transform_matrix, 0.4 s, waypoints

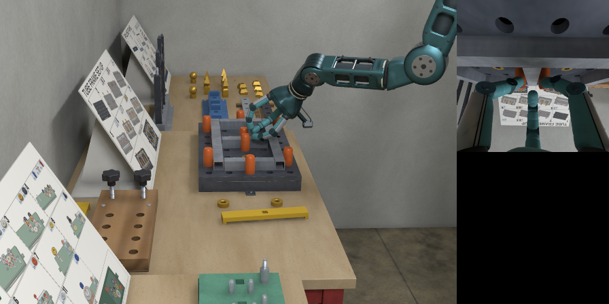R 531 -216 50, 74 0 -67, 33 88 36, 24, tips 0 -27 151, 21 12 152, -8 4 146. Base. Camera 662 1305 599, -4 -93 -37, -100 4 1
matrix: -0.586 0.327 0.742 0.531 0.483 0.876 -0.005 -0.216 -0.651 0.356 -0.671 0.050; gripper: 0.024; thumb: 0.000 -0.027 0.151; index: 0.021 0.012 0.152; middle: -0.008 0.004 0.146
base: 0.000 0.000 0.000

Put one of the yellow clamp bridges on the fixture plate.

matrix: -0.723 0.205 0.660 0.531 0.273 0.962 0.000 -0.168 -0.634 0.180 -0.752 0.077; gripper: 0.035; thumb: 0.000 -0.027 0.152; index: 0.023 0.013 0.152; middle: -0.022 0.013 0.152
